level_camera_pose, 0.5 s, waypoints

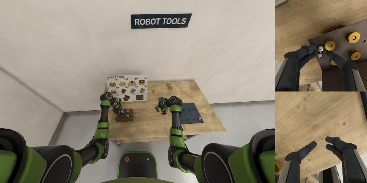R 218 809 393, 0 100 0, 92 0 -40, 23, tips 0 -20 146, 12 20 147, -12 20 147. L -178 817 386, 0 100 0, 93 0 -36, 27, tips 0 22 145, 12 -22 147, -12 -22 147. Base. Head 0 52. Camera 887, 0 79 62, 100 0 0
R555702348500600500592500460023t500500500i500500500m500500500 L455704346500600500593500464027t500500500i500500500m500500500 B500500500 E500500

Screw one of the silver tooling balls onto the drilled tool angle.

L455705347501600500593500464020t500496501i500506500m500506500
